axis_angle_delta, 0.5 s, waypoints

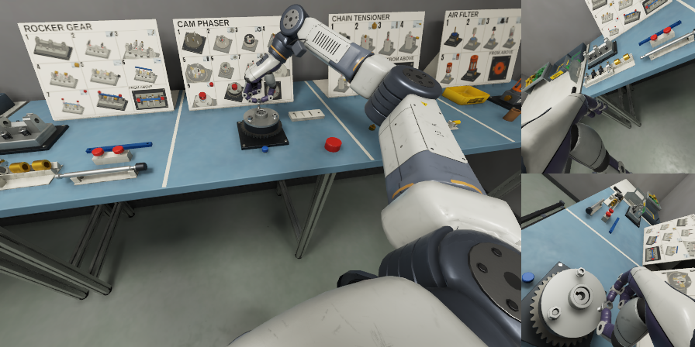R 642 -342 87, 0 0 -100, 38 93 0, 4, tips 18 32 107, 19 59 108, 6 44 64, -10 42 57, -22 41 52. L 400 400 164, 0 0 -100, -100 0 0, 96, tips 15 12 123, 21 -106 124, 4 -106 125, -13 -107 122, -28 -104 102. Base. Head -31 46. Camera 120 -41 385, 60 -35 -72, -51 -86 0

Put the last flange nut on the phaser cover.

right position: 0.0 0.0 -0.6; rotation: 0.00 -0.02 1.00 3.9; gripper: 0.0; thumb: 0.0 0.2 -0.2; index: 0.0 -0.4 -0.2; middle: 0.0 0.0 0.1; ring: 0.1 0.0 0.0; little: 0.0 0.0 0.1
left position: 0.0 0.0 0.0
base: 0.0 0.0 0.0
head: 0.4 0.0
